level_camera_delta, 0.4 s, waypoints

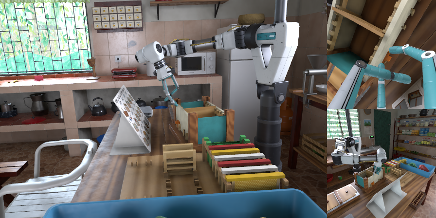R 63 301 1240, 39 92 2, -91 39 -10, 56, tips 0 53 154, 21 12 199, -22 12 199. Base. Camera 496, -1 26 97, 100 4 0

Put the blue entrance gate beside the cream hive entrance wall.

R592477347495549521499t500500500i500501500m500501500 B500500500
